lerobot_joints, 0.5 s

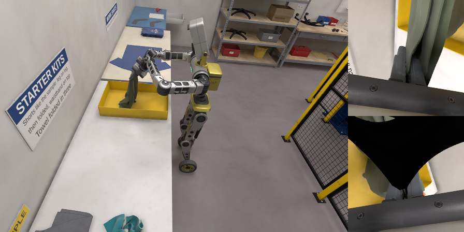R joints 72 27 -57 101 47 -80 -26, 570 -48 1145, 66 29 -69, 74 -14 65, 6. L joints 95 24 -83 94 55 -87 -28, 581 74 1158, 67 5 -74, -74 13 -66, 4. Torso joints 486. Base. Camera 359 1372 2010, -9 -72 -68, -99 2 11
{"right_j1.pos": 72.0, "right_j2.pos": 26.8, "right_j3.pos": -57.3, "right_j4.pos": 101.4, "right_j5.pos": 47.5, "right_j6.pos": -80.3, "right_j7.pos": -26.1, "right_grip.pos": 6, "left_j1.pos": 95.5, "left_j2.pos": 23.9, "left_j3.pos": -83.4, "left_j4.pos": 93.7, "left_j5.pos": 55.2, "left_j6.pos": -86.5, "left_j7.pos": -27.7, "left_grip.pos": 3, "t1.pos": 485.9, "forward.pos": 0.0, "left.pos": 0.0, "turn_left.pos": 0.0}

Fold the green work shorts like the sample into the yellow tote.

{"right_j1.pos": 67.4, "right_j2.pos": 29.6, "right_j3.pos": -59.1, "right_j4.pos": 111.4, "right_j5.pos": 44.3, "right_j6.pos": -82.8, "right_j7.pos": -20.7, "right_grip.pos": 4, "left_j1.pos": 91.7, "left_j2.pos": 28.1, "left_j3.pos": -84.3, "left_j4.pos": 105.4, "left_j5.pos": 52.7, "left_j6.pos": -88.4, "left_j7.pos": -20.0, "left_grip.pos": 4, "t1.pos": 485.8, "forward.pos": -0.1, "left.pos": 0.0, "turn_left.pos": 0.0}
